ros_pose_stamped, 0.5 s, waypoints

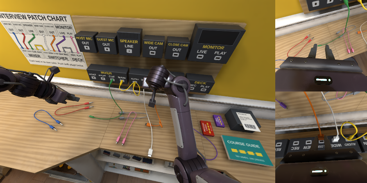R 582 -109 245, 60 -13 -79, 21 98 0, 19. L 550 294 226, 47 -33 -82, -57 -82 0, 28. Base. Head -2 44. Camera 138 -1 658, 72 -3 -70, -4 -100 0
right_pose: {position: {x: 0.5822, y: -0.1086, z: 0.2451}, orientation: {x: 0.098, y: 0.941, z: -0.033, w: 0.322}}
right_gripper: {position: 0.0186}
left_pose: {position: {x: 0.5499, y: 0.2940, z: 0.2264}, orientation: {x: 0.911, y: -0.284, z: 0.286, w: 0.090}}
left_gripper: {position: 0.0281}
base: {forward: 0.0000, left: 0.0000, turn_left: 0.000}
head: {pan: -0.042, tilt: 0.768}

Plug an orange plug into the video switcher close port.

right_pose: {position: {x: 0.5859, y: -0.1091, z: 0.2454}, orientation: {x: 0.098, y: 0.941, z: -0.033, w: 0.322}}
right_gripper: {position: 0.0000}
left_pose: {position: {x: 0.5498, y: 0.2941, z: 0.2264}, orientation: {x: 0.911, y: -0.284, z: 0.286, w: 0.090}}
base: {forward: 0.0001, left: 0.0000, turn_left: 0.000}
